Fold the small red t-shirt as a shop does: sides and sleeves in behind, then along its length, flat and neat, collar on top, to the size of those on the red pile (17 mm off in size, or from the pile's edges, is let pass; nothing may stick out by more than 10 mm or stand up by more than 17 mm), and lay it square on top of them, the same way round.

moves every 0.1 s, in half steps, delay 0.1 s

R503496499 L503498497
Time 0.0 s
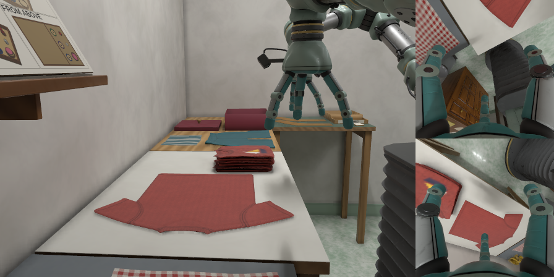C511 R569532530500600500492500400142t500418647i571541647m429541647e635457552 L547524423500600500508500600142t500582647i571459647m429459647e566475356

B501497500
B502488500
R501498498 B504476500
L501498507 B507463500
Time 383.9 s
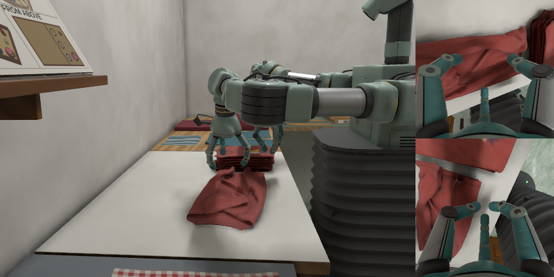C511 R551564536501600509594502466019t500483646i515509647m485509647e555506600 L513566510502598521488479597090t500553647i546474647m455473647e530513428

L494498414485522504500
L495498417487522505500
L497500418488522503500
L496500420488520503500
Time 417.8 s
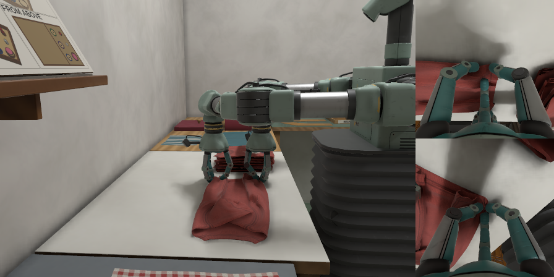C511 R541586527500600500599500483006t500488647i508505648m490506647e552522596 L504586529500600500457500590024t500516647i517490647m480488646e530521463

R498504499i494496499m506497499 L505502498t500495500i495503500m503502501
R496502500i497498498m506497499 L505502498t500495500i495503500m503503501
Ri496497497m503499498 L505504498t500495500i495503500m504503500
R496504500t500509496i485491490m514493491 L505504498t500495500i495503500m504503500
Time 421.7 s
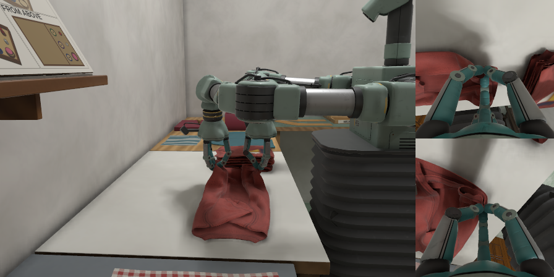C511 R540573518500600505599500483001t500489645i506503647m492501646e547512585 L504573521502599512457490590002t500505647i507493647m490494644e528516448

R501478478504500500500 L499476478506500501500
R501474474 L496472474509500500500
R501472472504500500500 L497472472509500500500
R500468470 L496468470509500500500
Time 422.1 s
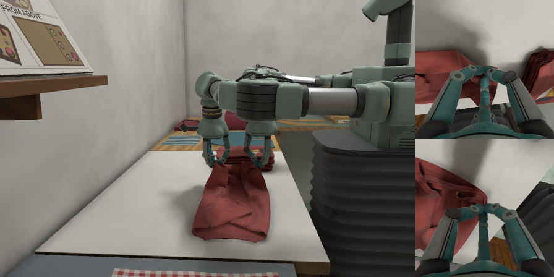C511 R540570515500600507599501483001t500489645i506503647m492501646e546509581 L503570518502599515457487589002t500505647i507493647m490494644e528515444

R501466468504500500500 L497466468509500500500
R500464465504502500500 L496464465509500500500
R500462461506500501500 L497462463511500500500
R499460458 L496460461512500499500
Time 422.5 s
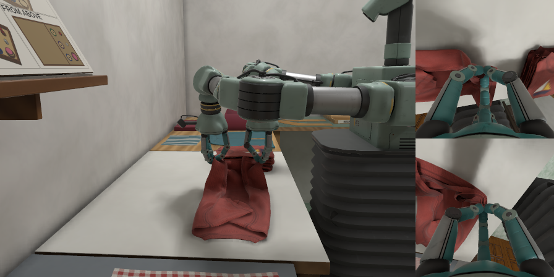C511 R540565510501600509599501483001t500489645i506503647m492501646e545505575 L502565513502598520457483589002t500505647i507493647m489494644e529514438

R499460458504500500500 L496458459512500499500
R499460458504500500500 L495458458512500499500
R499460458504500500500 L495458458512500499500
R500458456506500501500 L495458458513500499500
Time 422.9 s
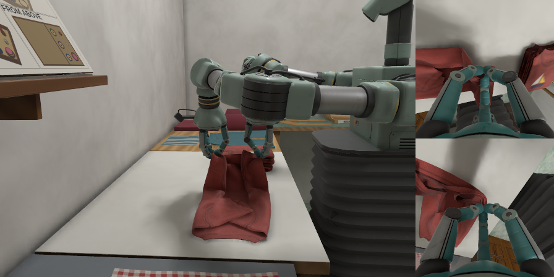C511 R539558503501599512599501483001t500489645i506503647m492501646e545499566 L501558506502596527457477587002t500505647i507493647m489494644e530512428

R500458456 L495460456513500499500
R498458455504500500500 L495460456513500499500
R500460456504500500500 L495460456513500499500
R499462458504500500500 L495460458512500499500
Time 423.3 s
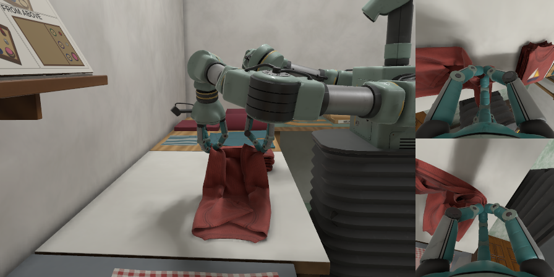C511 R539553497501599514599502483001t500489645i506503647m492501646e545495559 L500553500503594533457471586002t500505647i507493647m489494644e532511422

R498462460504500500500 L496462459512500499500
R497464462 L497464462512500499500
R499466462504500500500 L497466463512500499500
R498468464 L498468466511500500500
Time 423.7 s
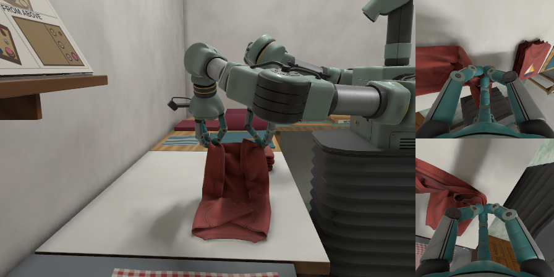C511 R538548490501599516599502483001t500489645i506503647m492501646e546490551 L499548494503592539457466584002t500505647i507493647m489494644e534511415

R499470467 L497470468509500500500
R500472471503500499500 L498472471509500500500
R501476474 L499474473507500499500
R499478478 L499476478507500499500
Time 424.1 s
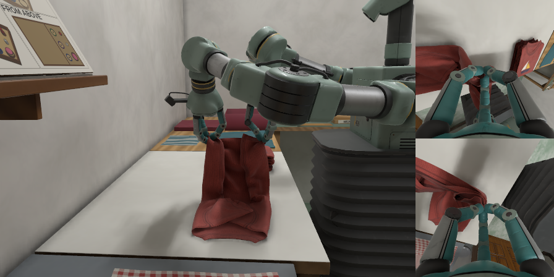C511 R537543485501598518599502483001t500489645i506503647m492501646e548486544 L498543489504590544457462582002t500505647i507493647m489494644e536510410

R500482480502500501500 L500480480
R501486487 L501486487504500500500
hold
hold
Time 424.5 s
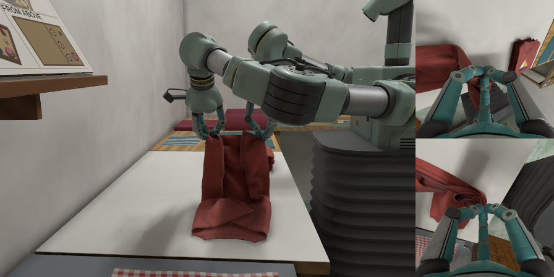C511 R537541482501598519599502483001t500489645i506503647m492501646e550484540 L498541486504589546456460581002t500505647i507493647m489494644e537510407

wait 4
R503498503 L503498503
hold
hold
L503496503
L503496503
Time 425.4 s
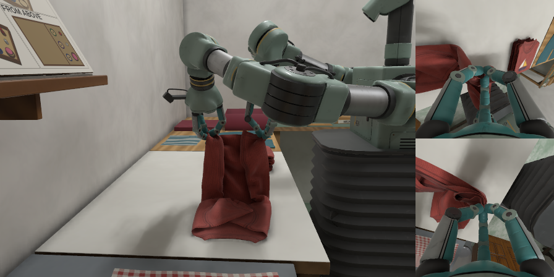C511 R537541482501598519599502483001t500489645i506503647m492501646e550484540 L498541486504588547456459580002t500505647i507493647m489494644e538510407

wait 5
R503496503
R505496504 L503498503 B500501500
R504496506 L504498506 B500502500
R505498509 L503498508 B500503500
R504498511 L504498511 B500504500
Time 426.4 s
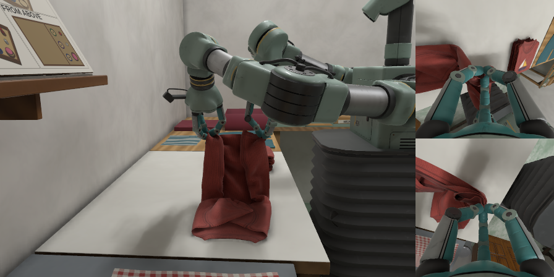C511 R537541482501598519599502483001t500489645i506503647m492501646e550484540 L498541486504588547456459580002t500505647i507493647m489494644e537510406

R502498514 L502496514 B499505500
R503498517 L503496517 B499506500
R503498517 L503496517 B499507500
R504498519 L504496519 B500508500
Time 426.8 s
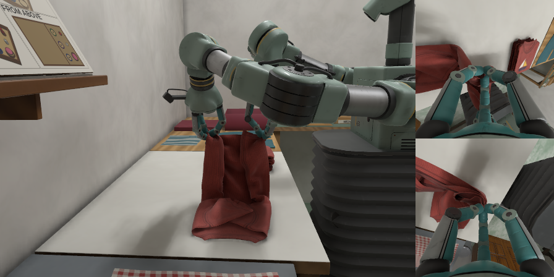C511 R537541482501598519599502483001t500489645i506503647m492501646e550484539 L498541486504588547456459580002t500505647i507493647m489494644e537510405

R504498521 L504498521 B500508500
R505498524 L505498524 B500509500
R503496528 L503498528 B499510500
R505496528 L505496528 B499511500
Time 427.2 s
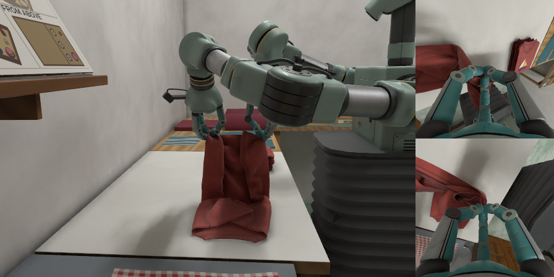C511 R537541481501598519599502483001t500489645i506503647m492501646e549483539 L498541486504588547456460580002t500505647i507493647m489494644e535510404

R505496528 L505496528 B499511500
R506498531 L506496531 B499512500
R504498535 L504498535 B499513500
R503498537 L503498537 B499513500
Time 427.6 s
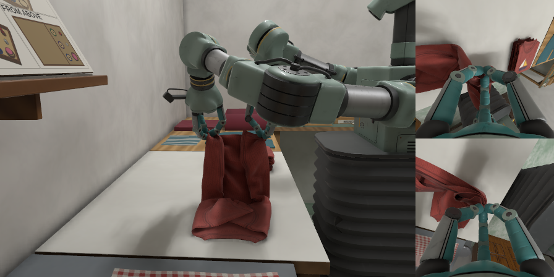C511 R537541481501598519599502483001t500489645i506503647m492501646e548483539 L498541485504588547456460580002t500505647i507493647m489494644e534510403

R503498537e496508533 L505498537 B499514500
R504498539 L504498539 B499515500
R506498540 L506496540 B499516500
R506496540 L504496539 B499516500
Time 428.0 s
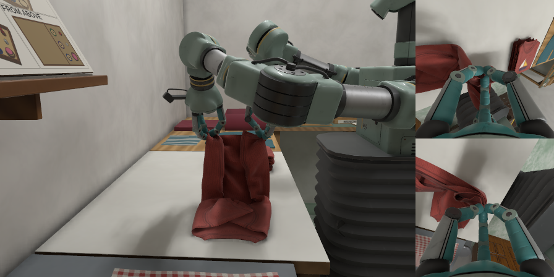C511 R537541481501598519599502483001t500489645i506503647m492501646e548484539 L498541485504588547456460580002t500505647i507493647m489494644e532510402

R505496544 L505496542e487508538 B499516500
R506496544 L506496544 B499516500
R506498546 L506498546 B499517500
R506500546 L505498548 B499518500
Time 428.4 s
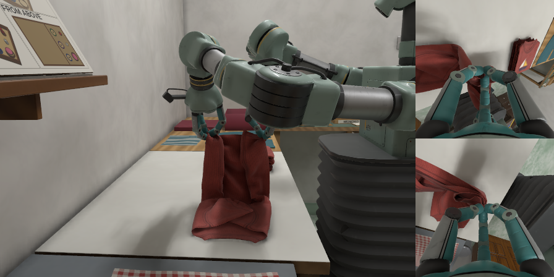C511 R537541481501598519599502483001t500489645i506503647m492501646e548483539 L498540485504588547456459580002t500505647i507493647m489494644e530510400

R506498546 L506498546 B499518500
R506498546 L506498546 B499518500
R505496548 L505498548 B499518500
R506498551 L506498551 B499519500
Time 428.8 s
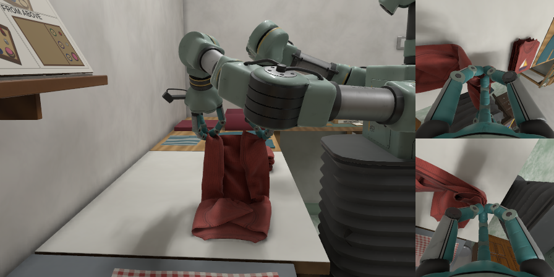C511 R537541481501598519599502483001t500489645i506503647m492501646e548483538 L498541485504588547456460580002t500505647i507493647m489494644e528510399

R504498550 L507498549 B499519500
R506498551 L507496549 B498519500
R505498548 L507496549m523513484 B498519500
R507496549 L506496551 B499519500
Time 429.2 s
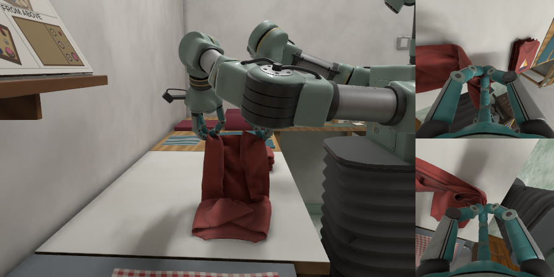C511 R537541481501598519599502483001t500489645i506503647m492501646e549483538 L498541485504588547456460580002t500505647i506493647m489494644e527509398

R507496549 L507496549 B499519500
R504498550 L505498548 B499519500
R504498550 L505498548 B499519500
R507498549 L507496549 B499519500
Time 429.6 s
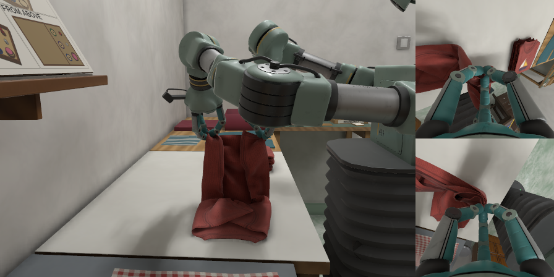C511 R537541481501598519599502483001t500489645i506503647m492501646e551483538 L498541485504588547456460580002t500505647i506493647m489494644e526509397

R505498548 L505498548 B498519500
R506498546 L507498549 B498519500
R506496546 L506496546 B499519500
R506498544 L506496546 B499518500
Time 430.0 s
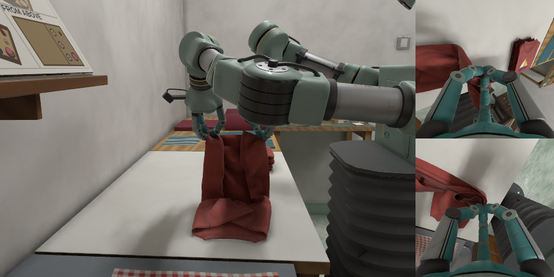C511 R537541481501598519599502483001t500489645i506503647m492501646e553483537 L498541485504588547456460580002t500505647i506493647m489494644e526508397

R504498545 L505498544 B499517500
R505498544 L505498544 B499517500
R505496544 L507498543 B499517500
R505498542e519510535 L504498541 B499517500
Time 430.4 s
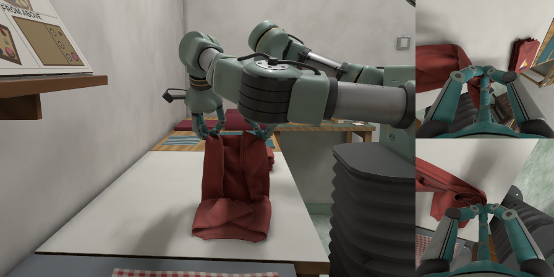C511 R537541481501598519599502483001t500489645i506503647m492501646e557483536 L498541485504588547456460580002t500505647i506493647m489494644e526507397

R504498539 L504498539 B499516500
R505498537 L505498537 B499515500
R505496537 L505496537 B499515500
R506496536 L506496536 B499514500
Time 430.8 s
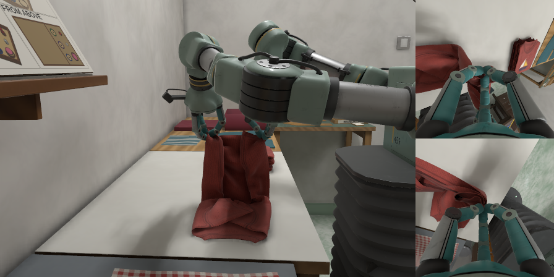C511 R537541481501598519599502483001t500489645i506503647m492501646e559484536 L498541485504588547456460580002t500505647i506493647m489494644e526507397

R505498533 L505496533 B499514500
R504498530 L504498530 B499513500
R504498530 L504498530 B499512500
R503498528 L505498528 B499511500
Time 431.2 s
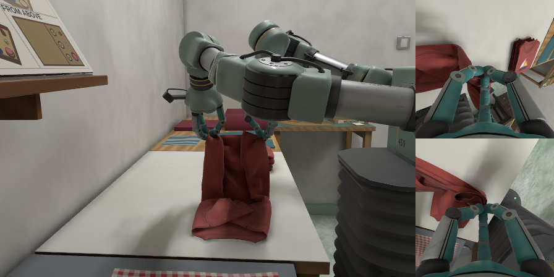C511 R537541481501598519599502483001t500489645i506503647m492501646e562484535 L498541485504588547456460580002t500505647i506493647m489494644e527506397

R503498528 L505496528 B499511500
R504496526 L506496525 B499510500
R504496521 L504496521 B500509500
R504496519 L503498517 B500508500
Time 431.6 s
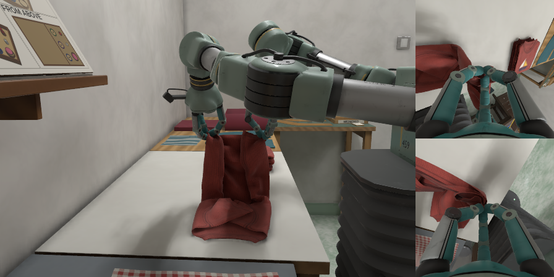C511 R537541481501598519599502483001t500489645i506503647m492501646e564485534 L498541486504588547456460580002t500505647i506493647m489494644e528506398

R503498519 L503498519 B500508500
R502498516 L504498515 B499507500
R503498512 L505496513 B499506500
R504498511 L506496511 B499505500
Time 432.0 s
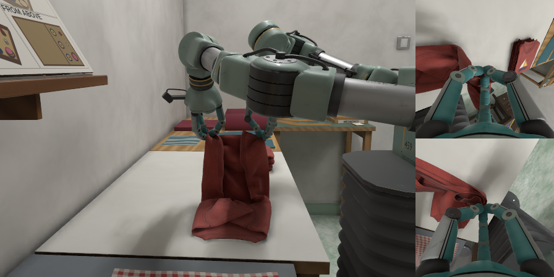C511 R537541481501598519599502483001t500489645i506503647m492501646e566485533 L498541486504588547456460580002t500505647i506493647m489494644e530505398

R505498509 L505496509 B500504500
R503498508 L502498505 B500503500
L503498503 B500502500
R501496503
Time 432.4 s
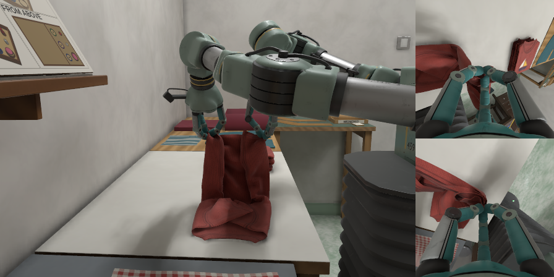C511 R537541481501598519599502483001t500489645i506503647m492501646e567485533 L498541486504588547456460580002t500505647i506493647m489494644e530505399

L504496500
R503496499
hold
hold
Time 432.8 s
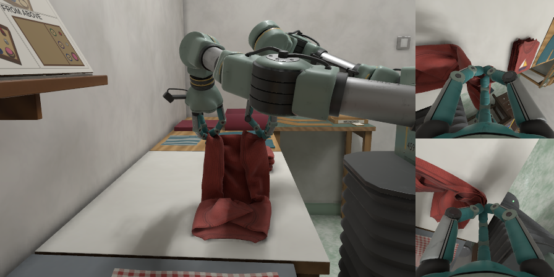C511 R537541482501598519599502483001t500489645i506503647m492501646e567485533 L498541486504588547456460580002t500505647i506493647m489494644e530505399

R500500489503500499500 L502500490502500501500
R501502483506500501500 L501502483
R500506476509500500500 L500506476504500500500
R498508471511500500500 L498508471507500499500
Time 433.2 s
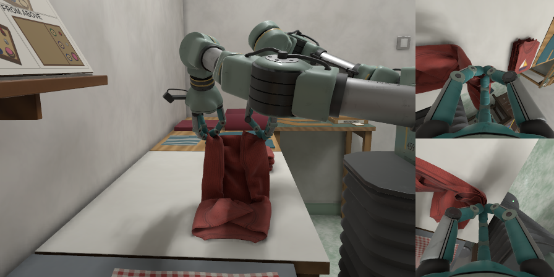C511 R537541481501598521599502483001t500489645i506503647m492501646e567484532 L498541485504588547457459580002t500505647i506493647m489494644e530505398

R498510466512500499500 L497512468507500499500
R497512463513500499500 L498514466507500499500
R497514462516500498500 L497514463507500499500
R496516459516500498500 L497516462509500500500
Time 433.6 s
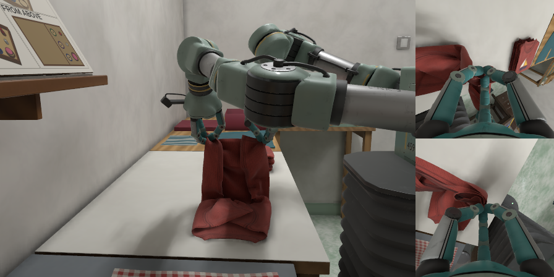C511 R536543476502596527599503483001t500489645i506503647m492501646e562483526 L497543481504586550456457579002t500505647i506493647m489494644e527508392

R496518455518500499500 L496518459509500500500
R497520453518500499500 L496520459509500500500
R497522453521500498500 L495524456512500499500
R497524453521500498500 L495524456512500499500
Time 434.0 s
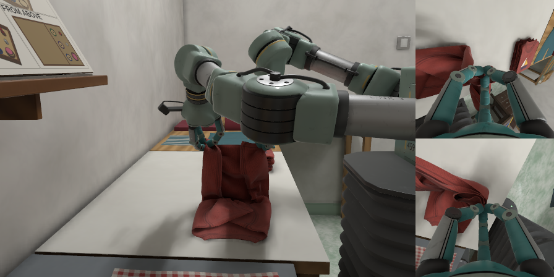C511 R535546470503593536599503484001t500489645i506503647m492501646e556483517 L496546475504584554456453577002t500505647i506493647m489494644e525513383

R497526453521500498500 L495528456512500499500
R495528452521500498500 L495528456512500499500
R497530453519500497500 L496530459511500500500
R496532455518500499500 L496530459511500500500
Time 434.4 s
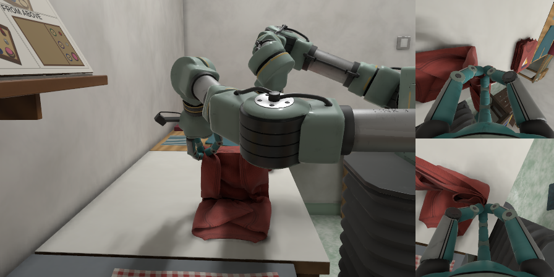C511 R535550463504589546599504484001t500489645i506503647m492501646e550483504 L495551469505581559456449574002t500505647i506493647m489494644e524519375

R496532455518500499500 L496530459511500500500
R497532457518500499500 L496532461512500499500
R496534459518500499500 L497532463512500499500
R497534462518500499500 L498534466510500498500
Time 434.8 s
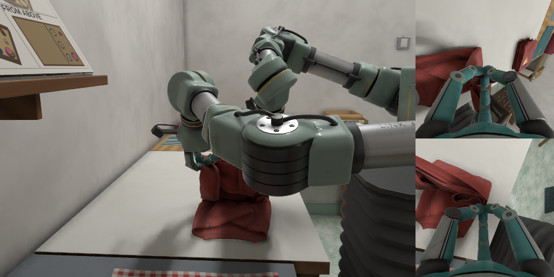C511 R534555457505584554599505484001t500489645i506503647m492501646e546485492 L494556463505577564456445570002t500505647i506493647m489494644e523526366

R498534464518500499500 L497534468510500498500
R499532467516500498500 L499532469509500500500
R499532469515500500500 L500530471509500500500
R500530471513500499500 L499528473509500500500
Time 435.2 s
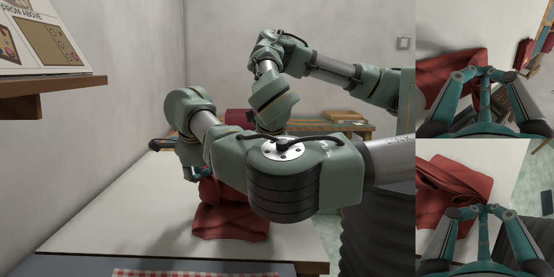C511 R533561451505579562599505485001t500490645i506503647m492500646e543488480 L493561458506574567455442568002t500505647i506493647m489494644e524532360

R498528475513500501500 L499526478
R499524478511500500500 L498526479506500501500
R500522480509500500500 L500522485506500501500
R500518485509500500500 L501518487
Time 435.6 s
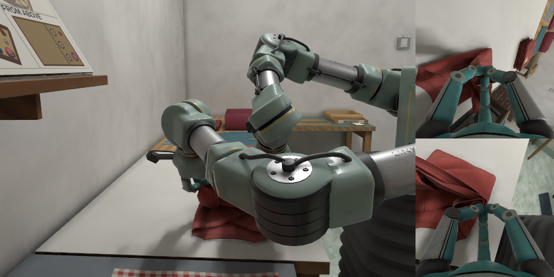C511 R533565447505574567599506485001t500490645i506503647m492500646e541491472 L493565455506571570455439565002t500505647i506493647m489494644e526537355

R502512490 L501512492504500500500
hold
L503500499
hold
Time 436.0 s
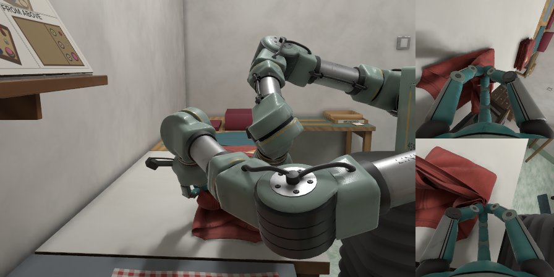C511 R532567446506572569599506485001t500490645i506503647m492500646e541493467 L493568453506569572455438564002t500505647i506493647m489494644e527540353

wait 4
R501502498503500499500 L501502498
R502508495 L501508494502500501500
R502514490507500499500 L500514491504500500500
R502518486507500499500 L499518487507500499500
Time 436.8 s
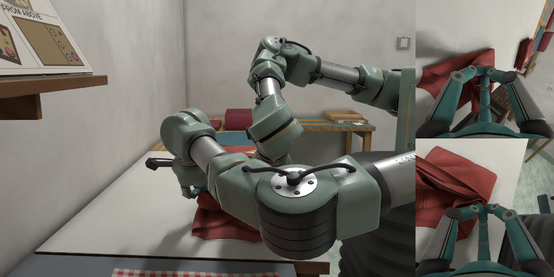C511 R532568445506571570599506485001t500490645i506503647m492500646e541494465 L493568453506569572455437564002t500505647i506493647m489494644e527542352

R501522483509500500500 L500520485507500499500
R502524481509500500500 L499524482509500500500
R500528480511500500500 L499526482509500500500
R501528478512498499500 L499526482509500500500
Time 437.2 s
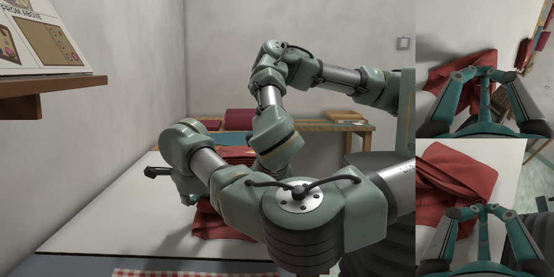C511 R532572443506568573599506486000t500490645i506503647m492500646e541497459 L492572450506566575455435561002t500505647i506493647m489494644e529546349

R501528478512498499500 L497526481509500500500
R503528479512500499500 L497526481509500500500
R502526481511500500500 L498526484509500500500
R501524483509500500500 L499524487
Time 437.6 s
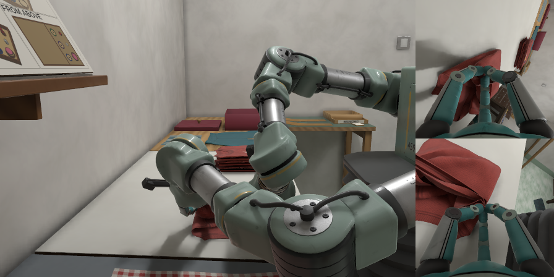C511 R532576440506564577599506487000t500490645i506503647m492500646e541501453 L492576448506563578455433558002t500505647i506493647m489494644e531549347

R502520486509500500500 L500520489506500501500
R501516487 L500514489506500501500
hold
L502504496
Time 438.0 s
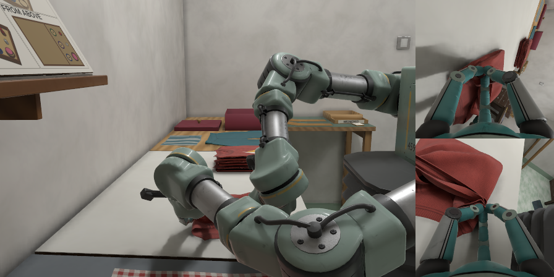C511 R532579437507559580599507487000t500490645i506503647m493500646e542504446 L491579446507560580455430556002t500505647i506493647m489494644e532553345

hold
hold
hold
hold
R504498502502500501500t500519488m527488479 Lt500476484i473519477
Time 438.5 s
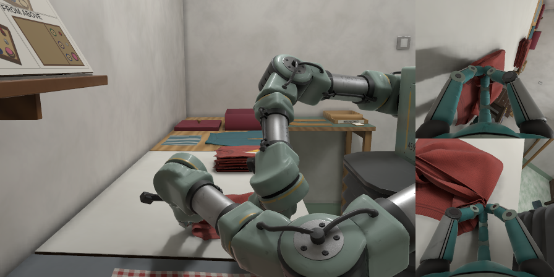C511 R532580436507559580599507487000t500490645i506503647m493500646e543505445 L491580445507559581455430555002t500505647i506493647m489494644e533554345

Rt500513492i479488483m519493486 L502498501498500499500t500484489i481514484m516509490
Rt500501498i497498494m503502496 Lt500501496i497505495m504502498
Rt500492501i510506499m492509500 Lt500513499i510498499m495496502
R501498503t500490502i512507500m490510501 Lt500514500i512496500m493495503
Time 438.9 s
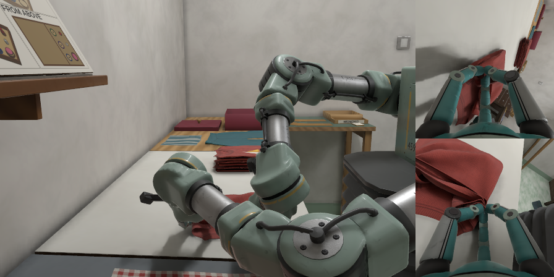C511 R532580436507558581599507487001t500490644i507504646m492502645e543505445 L491580445507559580454430555003t500508646i507494646m489495644e533554345

Rt500489503i513507501m489508503 Lt500513501i512494501m492494503
Rt500496501i506503501m494503502 Lt500505500i506497501m496497501
R502496501 L502496501t500501500i501499500
R503492499497500501500 L502492496t500499500i499500500
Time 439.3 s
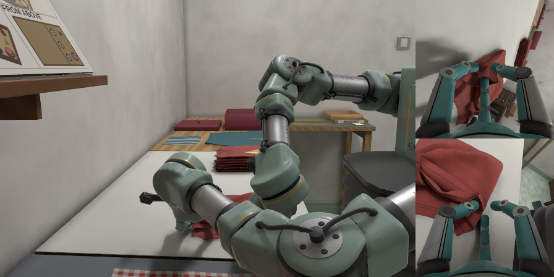C511 R532580437507558581599507487025t500479647i518511646m482510647e543505445 L491580445507559580454430555026t500521646i518490646m482490646e533553345

R502486495496500500500 L501486494497500501500
R504480491493500501500m501500500 L500480489496500500500
R503474488491500500500 L499474487491500500500m500501500
R505470485488500501500 L499470482491500500500
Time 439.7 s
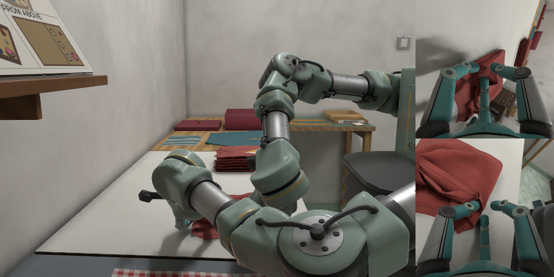C511 R532578435507560580599507486025t500479647i518510647m482510647e543504445 L491578444507560580454431556025t500520646i517490646m482489646e532552344

R503466484487500501500 L500466480488500501500
R504466482487500501500 L498464479488500501500
R504466482487500501500 L498464479488500501500
R504466482486500502500e499484517 L498466479488500501500
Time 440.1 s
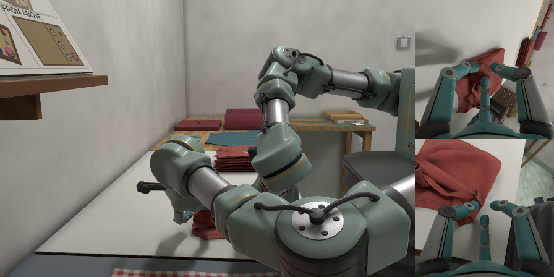C511 R532573432506566575599506486025t500479647i518510647m483510647e543499448 L490573440506565576455434560024t500520646i517490646m482490646e531546342

R503468484487500501500 L497468481491500500500
R504472486488500501500 L498472484491502500500
R502478490491500500500 L499476488493502501500
R502484495
